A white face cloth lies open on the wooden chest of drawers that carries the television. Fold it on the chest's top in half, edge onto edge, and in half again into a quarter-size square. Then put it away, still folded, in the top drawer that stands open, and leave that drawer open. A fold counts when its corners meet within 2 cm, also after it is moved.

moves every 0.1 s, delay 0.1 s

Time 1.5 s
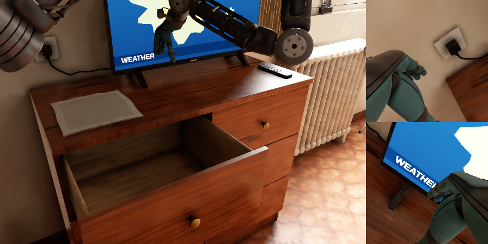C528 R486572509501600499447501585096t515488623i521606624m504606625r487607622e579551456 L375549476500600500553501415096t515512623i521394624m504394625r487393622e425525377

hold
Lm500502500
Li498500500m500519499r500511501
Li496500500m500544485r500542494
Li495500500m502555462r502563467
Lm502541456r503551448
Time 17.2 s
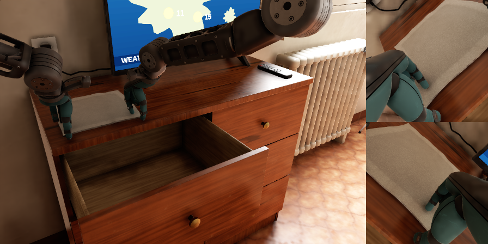C528 R468600450503600496434505575027t515517624i515576625m506544575r490540566e552516388 L423599426502600495533495406027t515483625i515424625m506456575r490460566e367495365

R502502490 L502502489
R503502485 L503502484
R504502482 L503501481
R504502481i500499501 L504502479i500502500
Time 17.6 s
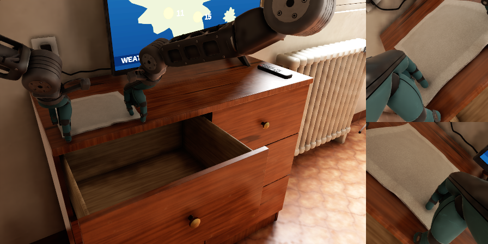C528 R468600446503600496434505575028t515518624i515578625m506544575r490540566e553514384 L424599421502600496533495406028t515483625i515422625m506456575r490460566e368494363

R505502480501500500500 L504502478500500500500i500503500
R506504481506500505500i500498500 L503504479507500503500
R506507482511500510500i500497500 L503506479514500505500
R507507483514500512500i500497500 L505507480518500506500i500503500
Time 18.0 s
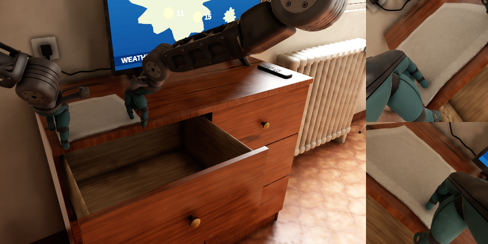C528 R470601439495600505435493575029t515517624i515579626m506544575r490540566e553509376 L425600413498600506533506406028t515483625i515422625m506456575r490460566e371493360

R506507484515500512500i500496500 L504507482519500507500
R505509483515500512500 L503507484519500507500i501505500
R505510483515499513500i500496499e440479473 L502507486519500506500
R504509485515499513500e465494493 L502507489519500506500
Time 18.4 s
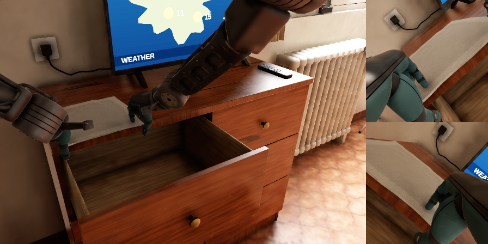C528 R470603434476594526438465570029t515517624i515578626m506544575r490540566e533498360 L426602408489594533530535411028t515483625i516423626m506456575r490460566e380498359

R505508490515500513500i501495499e488507507 L503507492519500506500
R503508493515501513500i501495500e499515515 L503507494519500507500
R502507496515500513500i501495500e506520521 L501506497519499507500i500504499
R501503497514500512500e509520521 L501502499518499506500i499503499
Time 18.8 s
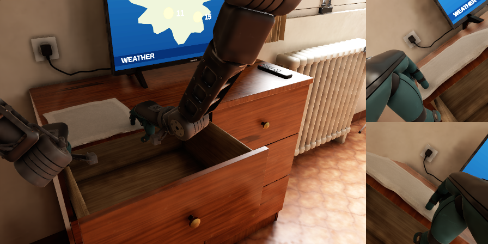C528 R471605432460580545448439560028t515517624i515577625m506544575r490540566e531503365 L426604406480580557526560425027t515483625i516425626m506456575r490460566e393506363

R500498499513500511500e509518520 L500498501516500505500
R497494502511500509500e508514516 L499493505513500505500i499500500
R494491506508500507500i500501500e506509513 L499491509510500504500i500498501
R495493505504500504500i499503500e504505507 L499493507
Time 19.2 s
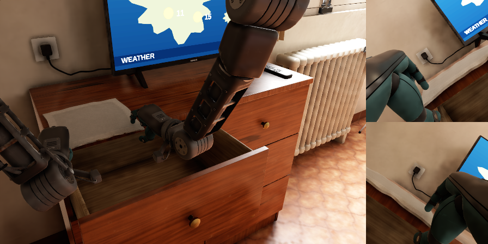C528 R469602433450566557457424549026t515517624i516573625m506544575r490540566e534509372 L426601409475565571521576438027t515483625i515425625m506456575r490460566e401511368

Li500498500
R499500499 L500500499500500500500
hold
L500500501
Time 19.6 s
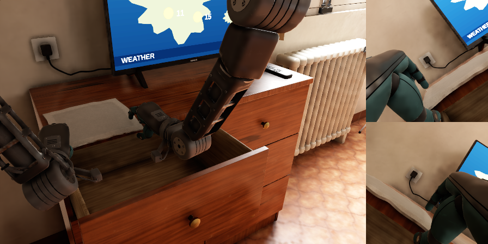C528 R469602434450564558458423549027t515517624i515576625m506544575r490540566e534510372 L426600409475564572521577439028t515483625i515424625m506456575r490460566e401511368

Rt500505500i500495500 Lt500494500i500505500
hold
hold
Rt500504500i500495500 Lt500495500i500505500
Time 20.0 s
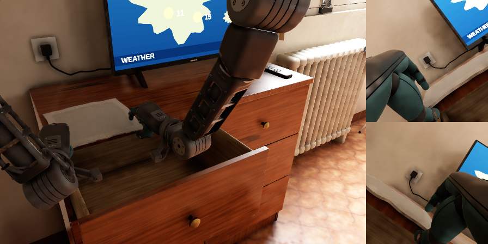C528 R469602434450564558458423549021t515522624i515572625m506544575r490540566e534510372 L426600409475564572521577439020t515478625i515428625m506456575r490460566e400511368

Lt500495500i500505500
Rt500504500i500495500 Lt500495500i500505500
Rt500504500i500495500 Lt500495500i500505500
Rt500504500i500495500 Lt500495500i500505500
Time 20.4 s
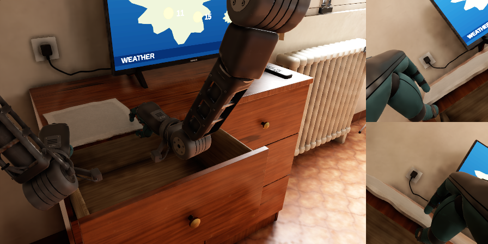C528 R469602434450564558458423549014t515526624i515567625m506544575r490540566e534510372 L426600409475564572521576439012t515472625i515433625m506456575r490460566e400511368

Rt500504500i500495500 Lt500495500i500505500
Rt499504500i500495500 Lt500495500i500505500
Rt499504500i500495500 Lt499495500i500505500
Rt500504500i501495500 Lt500495500i501505500
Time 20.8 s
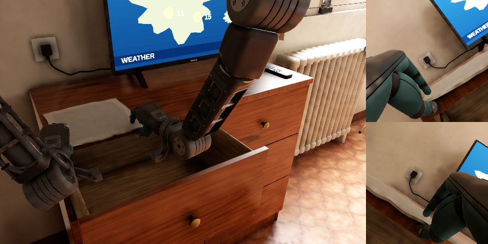C528 R469602434450564558458423549007t515531624i515561626m506544575r490540566e534510372 L426600409475564572521576439003t515466625i515439626m506456575r490460566e400511368

Rt500504500i501495500 Lt500494500i501506500
Rt500504500i500495500 Lt500494500i501505500
Rt500504500i500495500 Lt500494500i500506500
Rt500505500i500494500 Lt500493499i501506499
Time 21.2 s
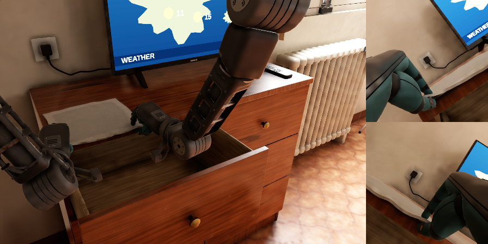C528 R469602434450564558458423549000t515535624i516555626m506544575r490540566e534510372 L426600409475564572521576439000t515461625i516444626m506456575r490460566e400511368

Rt500505500i501494499 Lt500493499i501507498
Rt500505500i501493498 Li501505499
Rt500507499i501497499 Lt501489496i502513496m500500499r500500499
Ri501494498 Lt502480492i504522492m500500497r500500497
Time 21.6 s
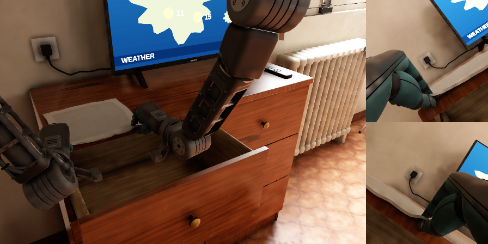C528 R469602434450564558458423549000t515536626i516552626m506544575r490540566e534510372 L426600409475564572521576439000t515460626i516445627m506456574r490460566e400511368

Rt501516495i502485495m500500497r500500498 Lt503473488i505528488
Rt502524491i504477490r500500497 Li505526488m500500497r500500497
Rt503527489i505474488m500500497r500500497 Lm500500497r500500497
Rm500500497r500500497 Lm500500497
